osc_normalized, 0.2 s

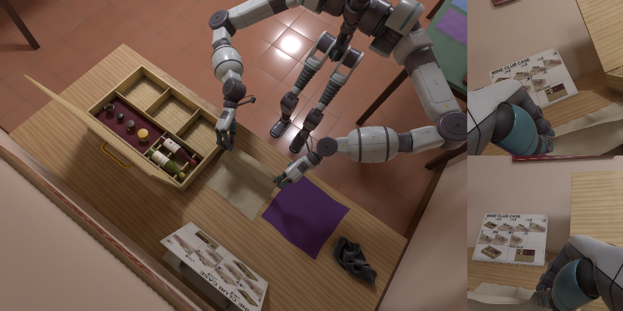R 805 -113 959, 36 54 -76, 93 -13 35, 0, tips 21 49 154, 30 65 155, 6 64 155. L 808 154 958, 33 -26 -91, -94 2 -35, 0, tips 20 -47 154, 30 -62 155, 6 -60 154. Base. Camera 1327 168 2197, -37 -18 -91, -59 81 8

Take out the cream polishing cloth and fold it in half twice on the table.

[-0.103, 0.001, -0.072, -0.082, -0.039, -0.023, 1.00, 0.000, 0.000, 0.000, 0.000, 0.000, 0.000, 0.000, 0.000, 0.000, -0.110, -0.002, -0.065, -0.010, -0.047, 0.004, 1.00, 0.000, 0.000, 0.000, 0.000, 0.000, 0.000, 0.000, 0.000, 0.000, 0.000, 0.000, 0.000]
